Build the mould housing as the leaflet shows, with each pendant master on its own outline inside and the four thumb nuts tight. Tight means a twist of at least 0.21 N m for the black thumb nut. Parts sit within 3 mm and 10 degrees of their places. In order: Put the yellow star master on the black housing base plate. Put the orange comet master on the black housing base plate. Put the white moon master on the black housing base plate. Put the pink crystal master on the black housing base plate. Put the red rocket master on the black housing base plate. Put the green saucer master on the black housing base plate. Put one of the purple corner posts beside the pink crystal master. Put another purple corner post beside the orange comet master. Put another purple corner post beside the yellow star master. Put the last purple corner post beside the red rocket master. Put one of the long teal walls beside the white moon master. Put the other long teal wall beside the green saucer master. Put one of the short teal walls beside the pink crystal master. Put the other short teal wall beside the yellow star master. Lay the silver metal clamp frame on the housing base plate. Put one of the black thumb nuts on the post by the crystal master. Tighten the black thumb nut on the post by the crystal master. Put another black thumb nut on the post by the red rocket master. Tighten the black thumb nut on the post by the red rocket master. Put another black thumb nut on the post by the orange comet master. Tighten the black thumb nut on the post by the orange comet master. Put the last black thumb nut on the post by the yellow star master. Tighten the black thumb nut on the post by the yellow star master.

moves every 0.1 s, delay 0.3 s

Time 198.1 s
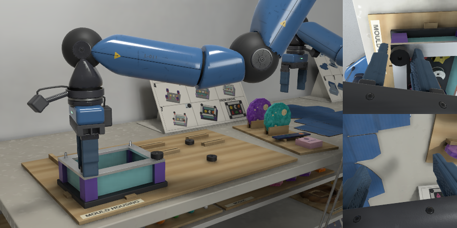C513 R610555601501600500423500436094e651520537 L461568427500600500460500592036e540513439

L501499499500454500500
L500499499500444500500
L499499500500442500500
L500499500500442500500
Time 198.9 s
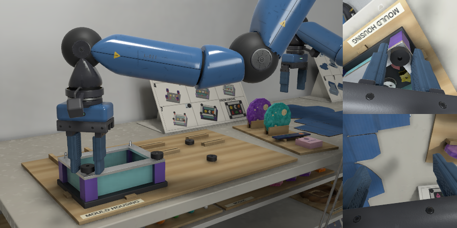C513 R610554601501600500423500436094e651520537 L461568427500600500400500503036e540513439

L500500500500442500500
L500500500500442500500
L500499500500442500500
L501499500501442500500
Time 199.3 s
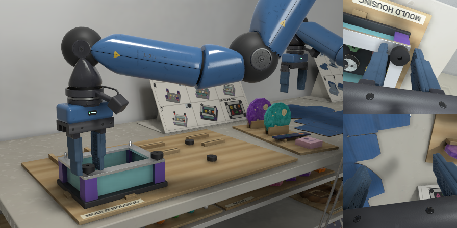C513 R610554601501600500423500436094e651520537 L461568426500600500435500424036e540513439

L501500500501442500500
L500500500500442500500
L500500500500442500500
L500500500500441500500
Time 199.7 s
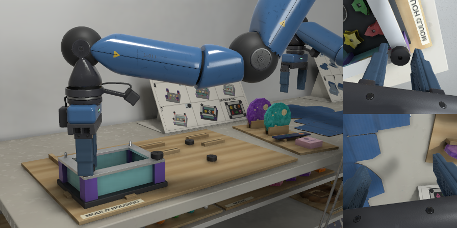C513 R610554601501600500423500436094e651520537 L461567426500600500517500402036e540513439

L500500499500442500500
L500500500500442500500
L500500500500442500500
L500499500500442500500
